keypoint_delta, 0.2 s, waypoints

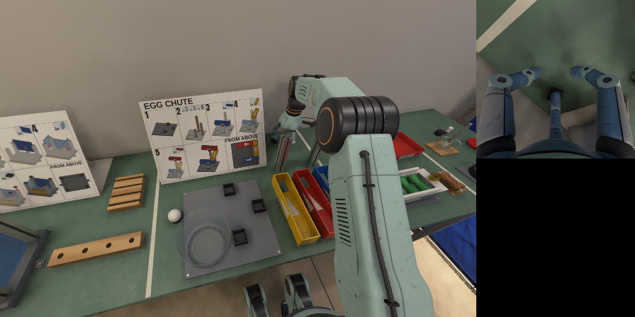R 211 546 605, -2 100 3, -74 0 -67, 53, tips 0 -35 147, 31 18 146, -29 17 147. Base. Head -12 48. Camera 574, 0 74 67, 100 0 0

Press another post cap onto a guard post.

R494494501504501504501501494t500500500i500500500m499501500 B500500500 E501500
